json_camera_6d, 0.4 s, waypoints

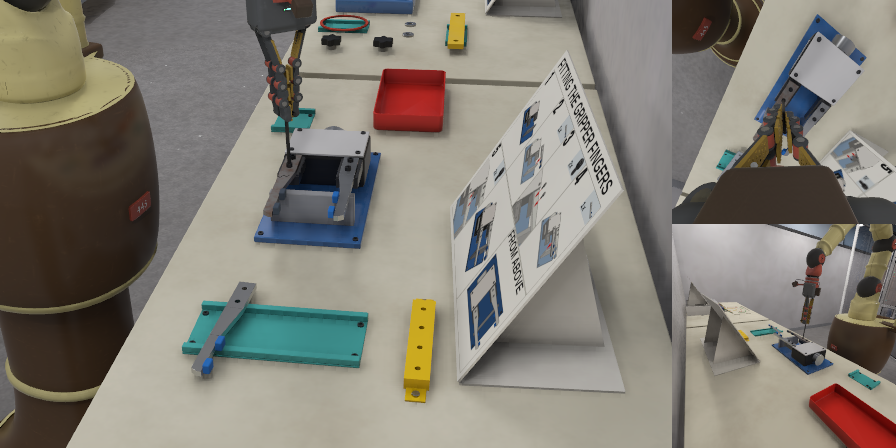R -73 -178 1344, 4 89 46, 89 -24 39, 4. Base. Camera 691, -1 -86 -50
{"arm": {"position": [-0.073, -0.178, 1.344], "rotation": [-0.455, -0.392, 0.800, 0.890, -0.236, 0.391], "gripper": 0.004}, "base": [0.000, 0.000, 0.000]}

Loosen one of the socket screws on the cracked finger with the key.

{"arm": {"position": [-0.073, -0.179, 1.344], "rotation": [-0.631, -0.330, 0.702, 0.774, -0.322, 0.545], "gripper": 0.000}, "base": [0.000, 0.000, 0.000]}
